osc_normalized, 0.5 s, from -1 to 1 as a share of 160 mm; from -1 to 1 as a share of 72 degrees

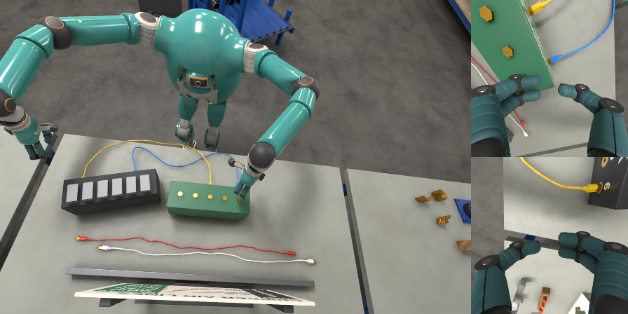R 620 -397 148, 0 0 -100, 92 39 0, 23, tips 0 -21 129, 12 20 131, -12 20 131. L 593 289 153, 0 0 -100, -96 28 0, 23, tips 0 21 130, 12 -20 131, -12 -20 131. Base. Camera 899 176 924, -46 7 -88, -17 97 17

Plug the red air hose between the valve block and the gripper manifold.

[-0.037, -0.169, 0.090, -0.004, -0.004, -0.263, 0.64, 0.000, 0.000, 0.000, 0.000, 0.000, 0.000, 0.000, 0.000, 0.000, 0.090, 0.219, 0.069, 0.004, 0.001, 0.199, 0.63, 0.000, 0.000, 0.000, 0.000, 0.000, 0.000, 0.000, 0.000, 0.000, 0.000, 0.000, 0.000]
